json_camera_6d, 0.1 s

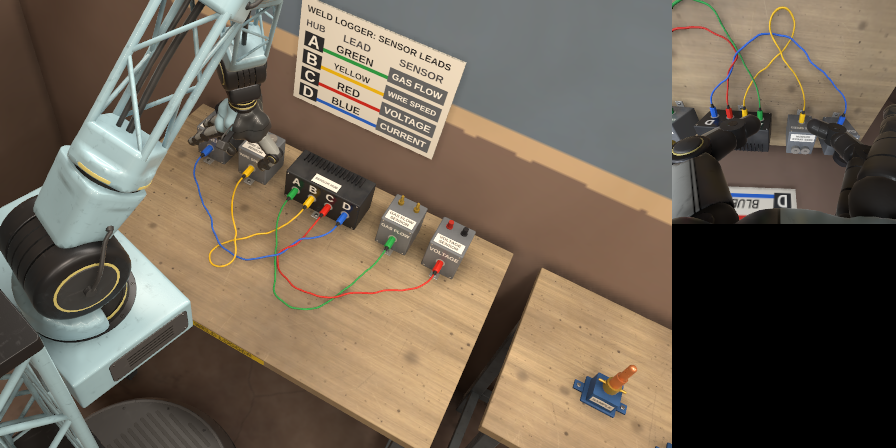R -206 -154 1371, -8 54 84, -89 -43 19, 60, tips 0 -43 167, 30 125 157, 0 41 169, -30 125 157. Base. Camera 1227, 13 -62 -77
{"arm": {"position": [-0.206, -0.154, 1.371], "rotation": [-0.457, 0.727, -0.512, -0.886, -0.426, 0.186], "gripper": 0.060, "thumb": [0.000, -0.043, 0.167], "index": [0.030, 0.125, 0.157], "middle": [0.000, 0.041, 0.169], "ring": [-0.030, 0.125, 0.157]}, "base": [0.000, 0.000, 0.000]}

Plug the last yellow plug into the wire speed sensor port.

{"done": true}
